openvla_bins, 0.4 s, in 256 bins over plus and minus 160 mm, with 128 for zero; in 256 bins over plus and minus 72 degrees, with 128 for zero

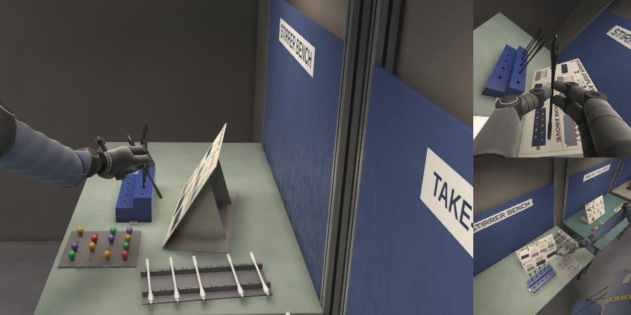R -275 17 1763, 39 2 92, 79 -53 -32, 0, tips 0 -12 176, 15 11 178, -15 11 178. Base. Camera 866, 3 -94 -34

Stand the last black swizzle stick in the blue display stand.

111 112 178 168 125 166 1 128 128 128 128 128 128 128 128 128 128 128 128
